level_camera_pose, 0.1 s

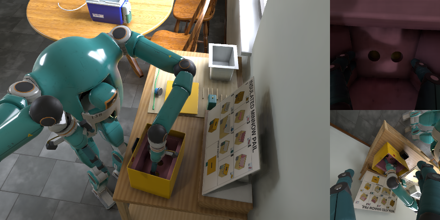R -209 719 441, 28 95 14, -46 0 89, 126, tips 0 -75 146, 12 74 147, -12 74 147. L -25 1070 578, 0 100 0, -31 0 -95, 116, tips 0 65 147, 12 -68 146, -12 -69 146. Base. Camera 1942, 0 77 64, 100 0 0
R448680360528595514454500589126t500500500i500500500m500500500 L494768394500600500469500405116t500500500i500500500m500500500 B500500500

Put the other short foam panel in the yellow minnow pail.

L494768394500600500469500405126t500506499i500494499m500493498
